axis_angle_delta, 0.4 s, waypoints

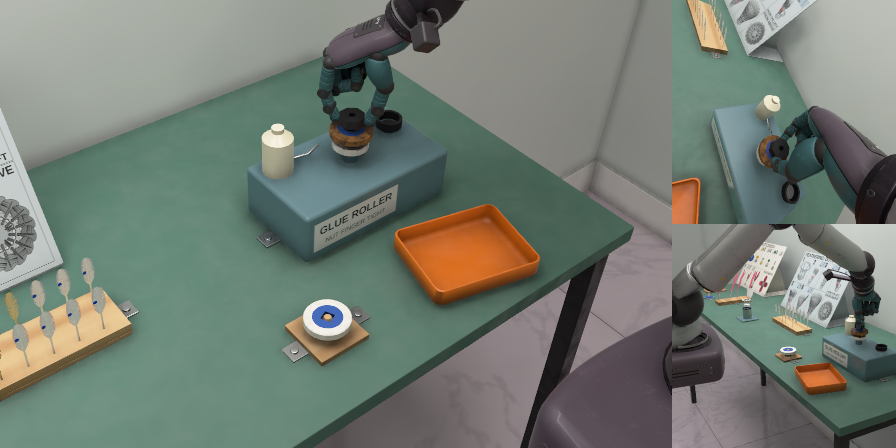R 614 61 143, 0 0 -100, 66 75 0, 17, tips 16 25 124, 15 67 125, 7 45 62, -10 43 56, -22 42 51. Camera -167 581 791, 63 -41 -66, -51 -86 4

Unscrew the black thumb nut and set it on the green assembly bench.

position: 0.0 0.0 0.0; rotation: 0.02 0.01 1.00 28.4; gripper: 0.2; thumb: -0.1 1.1 -0.3; index: 0.2 -1.4 -0.4; middle: 0.0 0.0 0.0; ring: 0.0 0.0 0.0; little: 0.0 0.0 0.0
